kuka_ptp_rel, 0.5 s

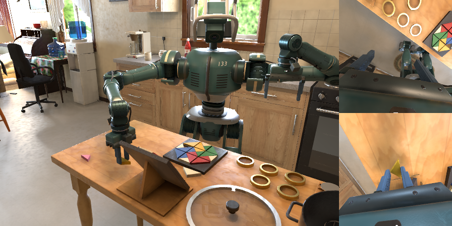R joints 84 40 -91 77 -94 84 148, 550 -253 62, 1 0 -100, -93 37 -1, 28. L joints 114 84 -75 134 -59 115 -122, 255 318 282, 0 0 -100, 0 -100 0, 110. Torso joints 353. Base. Camera 1318 194 590, -89 -29 -36, -31 95 -1

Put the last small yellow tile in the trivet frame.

R: PTP_REL {A1 -0.49, A2 5.39, A3 -0.26, A4 14.12, A5 -1.34, A6 0.37, A7 7.77}
R: GRIP(26.0)
